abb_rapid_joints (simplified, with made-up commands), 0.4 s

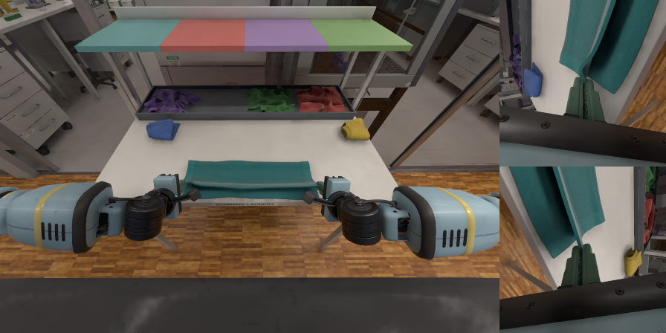R joints 98 54 -112 131 4 -74 12, 479 -226 853, 79 0 -61, 61 0 79, 2. L joints 99 52 -113 130 5 -74 12, 488 217 852, 79 0 -62, -62 1 -79, 3. Torso joints 432. Base. Head 0 52. Camera 176 0 1335, 62 0 -78, 0 -100 0
T_ROB_R: MoveAbsJ [97.7,54.5,-112.1,131.3,3.6,-74.2,11.7], v10, fine, tool0;
T_ROB_R: g_MoveTo 2.5;
T_ROB_L: MoveAbsJ [99.3,52.2,-113.1,129.5,5.1,-73.7,12.2], v10, fine, tool0;
T_ROB_L: g_MoveTo 2.7;
Set_torso [431.7];
Set_base [0.0,0.0,0.0];
Set_head [-0.1,51.5];

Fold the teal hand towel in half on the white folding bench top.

T_ROB_R: MoveAbsJ [97.0,54.7,-112.3,131.1,2.4,-74.0,12.1], v10, fine, tool0;
T_ROB_R: g_MoveTo 0.7;
T_ROB_L: MoveAbsJ [98.4,52.0,-113.2,129.4,3.4,-74.4,13.0], v10, fine, tool0;
T_ROB_L: g_MoveTo 0.3;
Set_base [-0.1,0.0,0.0];
Set_head [0.0,51.4];
